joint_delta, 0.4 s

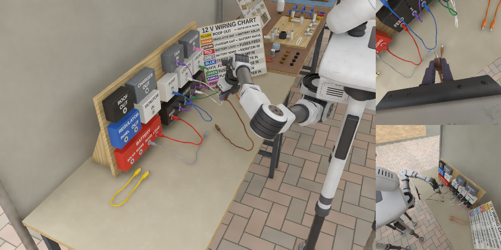R joints -79 108 71 136 78 70 145, 626 -13 225, 36 -19 -91, -46 -89 1, 16. Torso joints 662. Base. Camera 145 1166 1051, 39 -69 -61, -88 -46 -4

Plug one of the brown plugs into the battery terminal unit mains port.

R454521396483462523454484
